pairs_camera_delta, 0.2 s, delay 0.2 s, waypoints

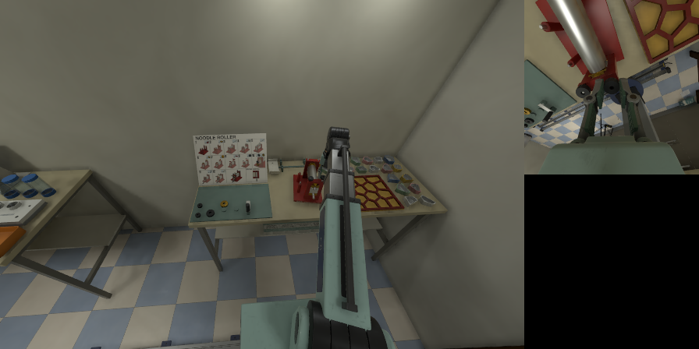R 302 10 860, 0 72 69, 90 31 -32, 25. Base. Camera 791, 0 -72 -69

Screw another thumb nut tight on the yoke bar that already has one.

position x=+0 y=+2 z=+2 rotation rx=+0.0 ry=+0.3 rz=+0.3 grip=-11
